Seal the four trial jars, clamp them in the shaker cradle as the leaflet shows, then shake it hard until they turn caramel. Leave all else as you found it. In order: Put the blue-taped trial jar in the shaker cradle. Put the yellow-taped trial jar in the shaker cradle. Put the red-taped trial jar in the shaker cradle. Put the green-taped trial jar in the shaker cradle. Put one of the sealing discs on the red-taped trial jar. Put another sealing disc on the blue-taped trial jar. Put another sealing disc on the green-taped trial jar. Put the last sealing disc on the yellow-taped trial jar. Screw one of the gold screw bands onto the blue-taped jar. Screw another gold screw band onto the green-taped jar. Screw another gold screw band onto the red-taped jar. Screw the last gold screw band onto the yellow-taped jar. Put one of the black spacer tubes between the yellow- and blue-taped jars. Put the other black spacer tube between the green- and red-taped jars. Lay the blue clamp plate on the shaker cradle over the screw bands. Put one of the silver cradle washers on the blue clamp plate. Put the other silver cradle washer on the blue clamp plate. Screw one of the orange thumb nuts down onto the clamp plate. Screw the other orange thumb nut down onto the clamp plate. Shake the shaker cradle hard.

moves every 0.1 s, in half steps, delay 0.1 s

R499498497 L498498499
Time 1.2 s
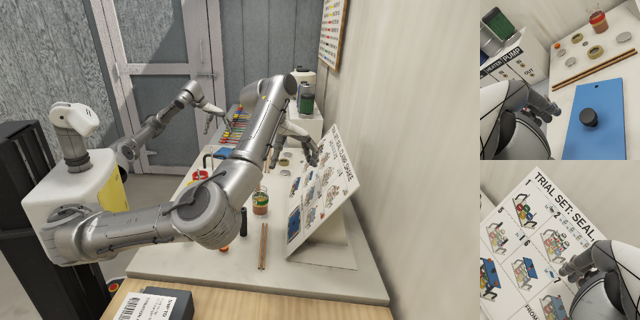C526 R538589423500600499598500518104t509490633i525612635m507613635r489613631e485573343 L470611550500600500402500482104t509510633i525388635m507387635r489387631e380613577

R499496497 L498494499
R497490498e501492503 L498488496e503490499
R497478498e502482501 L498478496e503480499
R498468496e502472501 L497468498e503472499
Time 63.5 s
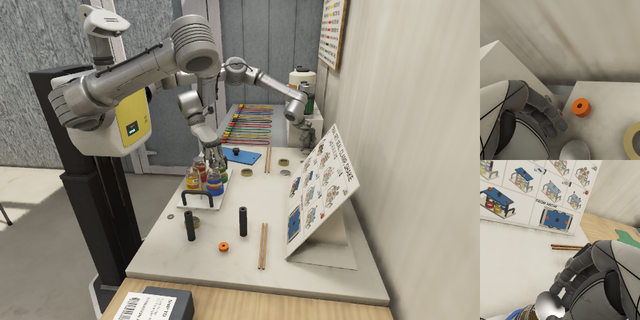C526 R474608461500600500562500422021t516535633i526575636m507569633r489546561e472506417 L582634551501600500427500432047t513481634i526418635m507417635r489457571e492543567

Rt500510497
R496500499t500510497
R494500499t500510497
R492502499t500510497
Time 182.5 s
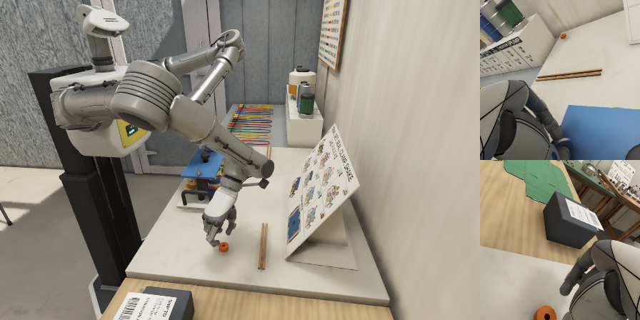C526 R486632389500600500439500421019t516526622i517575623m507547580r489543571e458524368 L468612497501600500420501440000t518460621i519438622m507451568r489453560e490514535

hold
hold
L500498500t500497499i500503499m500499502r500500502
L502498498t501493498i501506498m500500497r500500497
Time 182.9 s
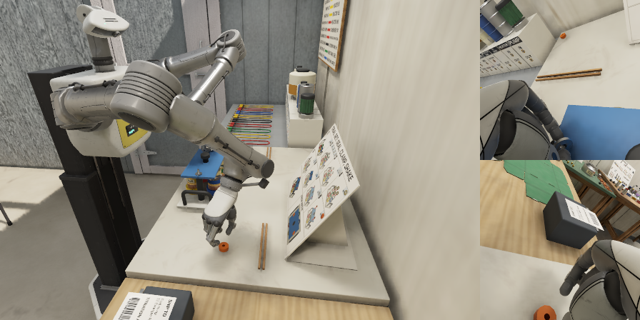C526 R486632389500600500439500421019t516526622i517575623m507547580r489543571e458524368 L468612497501600500420501440002t517463623i519436624m507454579r489456571e490514535

L503498496t501493498
L503498494i501505498m500500496r500500497
L503498496t500497499i500502499m500500497r500500497
L503498496t500499500i500500501m500500497r500500497
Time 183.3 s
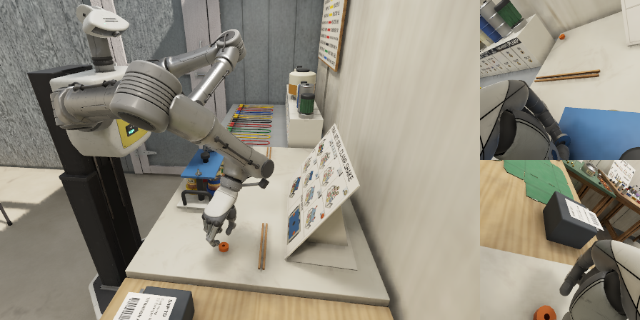C526 R486632389500600500439500421019t516526622i517575623m507547580r489543571e458524368 L469612495501600500420501440000t518458621i520441622m507453575r489456567e490514534

L502498498m500499497r500499497
Lm500499499
Lt500499500i500501500r500499500
hold
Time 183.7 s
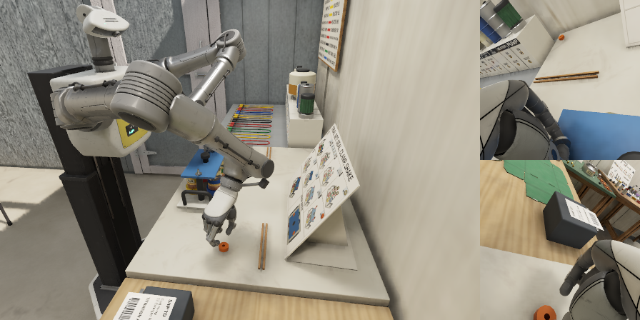C526 R486632389500600500439500421019t516526622i517575623m507547580r489543571e458524368 L470612495501600500420501440000t518457621i520441623m507453572r489456564e490514534

L498498502t500499500
L498482502t500499500m500500501
L502458502i500502500
L526454499498498502500t500498500
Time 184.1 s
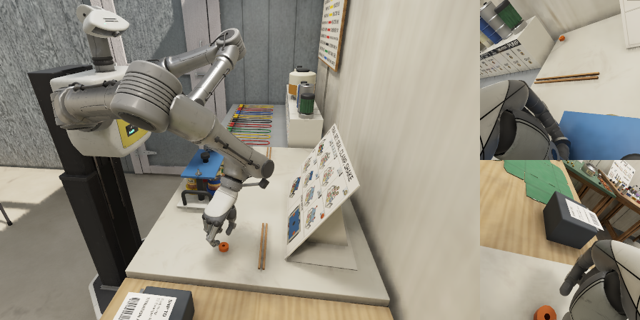C526 R486632389500600500439500421019t516526622i517575623m507547580r489543571e458524368 L470609495501600500420501440000t519457622i519441623m507453573r489455565e490513534

L558466493497496504500i500502499
L581484490495492507500i500502499e495490557
L592498491495492507500t500498499
L595506490495492505500t500497499i500503499
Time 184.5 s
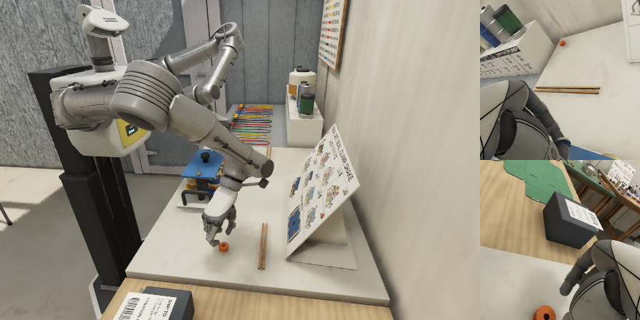C526 R486632389500600500439500421019t516526622i517575623m507547580r489543571e458524368 L483603493497600498422496437000t519456622i519441623m507453573r489455565e488508544

L595512488495492505500i501504499m500500499
L587530489493494505500t500496499i501504498r500500499
L572552493493496505500i501505498m500500498r500499498
L546576498491496505500t500495498m500499497
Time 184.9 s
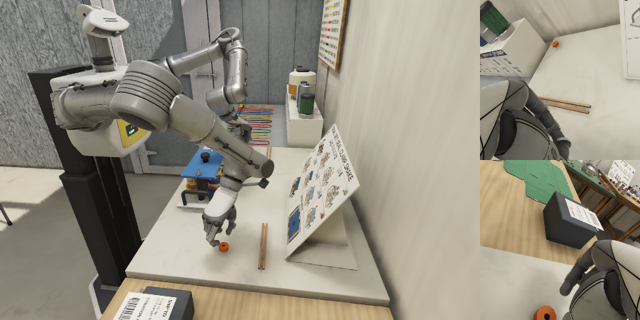C526 R486632389500600500439500421019t516526622i517575623m507547580r489543571e458524368 L502608490492599494426490434000t519456622i520442623m507453572r489455564e489512551

L522590499493498505500t500495498r500499498
L504598501493500505500t501494498i501505498m500499497r500499498
L496600502493500505500
L495588505493500505500
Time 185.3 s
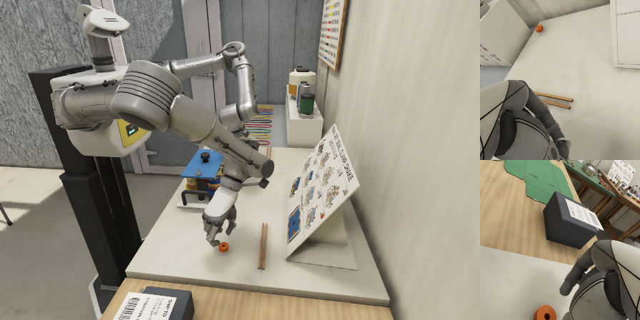C526 R486632389500600500439500421019t516526622i517575623m507547580r489543571e458524368 L506624489488599490427484433000t519456622i520442624m507452569r489454562e493526551

L496572502494500503500
L496550502e505536489
L496530502
L498512500
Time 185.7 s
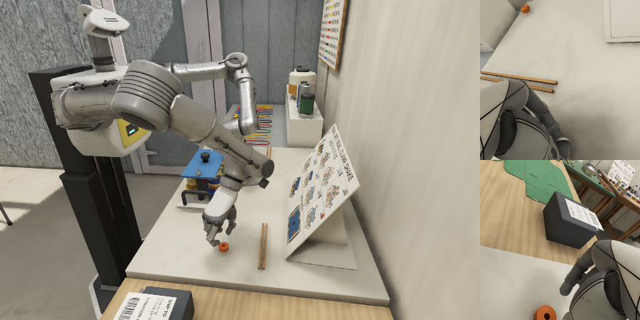C526 R486632389500600500439500421019t516526622i517575623m507547580r489543571e458524368 L506640490485598486428480434000t519455622i520442624m507451568r489453561e494536550

L498504500
hold
hold
L498500502t500497499i500504498r500500499
L500500504t500499500i500501500r500500499
